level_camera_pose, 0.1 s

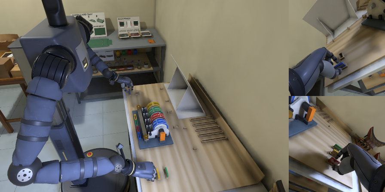R 19 850 458, 22 98 4, 96 -22 18, 9, tips 15 29 124, 15 64 125, 6 44 75, -10 40 66, -21 39 59. L -121 846 1142, 22 98 4, -96 22 -18, 10, tips 15 -29 124, 15 -64 125, 6 -44 74, -10 -40 66, -21 -39 59. Base. Camera 891, 0 62 79, 100 1 0
R505712365522598504596478518009t500500500i500500500m500500500r500500500l500500500 L470711535522598504404522482010t500500500i500500500m500500500r500500500l500500500 B500500500

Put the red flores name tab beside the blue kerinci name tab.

R505712365522598504596478518007t500502500i500498500m500500499r500499500 L470711536522598504404522482004t501494499i501507498
